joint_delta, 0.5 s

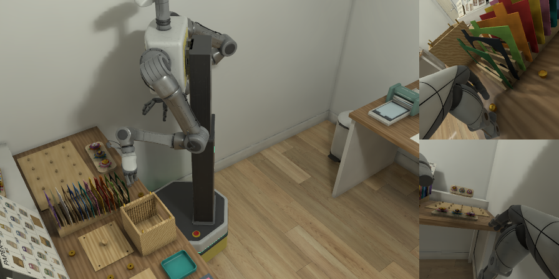R joints -55 37 -25 134 106 -6 -76, 162 -141 58, 32 54 -78, 87 16 47, 104, tips 9 -10 133, 25 112 135, 6 113 135, -11 113 131. L joints -31 5 -20 121 -37 -106 114, 218 346 10, 3 1 -100, 30 -95 0, 15, tips 16 -28 122, 17 -74 124, 7 -47 80, -11 -43 71. Torso joints 868. Base. Camera -226 1709 1349, 3 -79 -62, -100 -4 0

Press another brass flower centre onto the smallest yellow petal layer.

R500500500500500499500500t500500500i500500500m500500500r500500500 L501498502486501510506501t500501500i500500500m500500500r500500500 B500500500
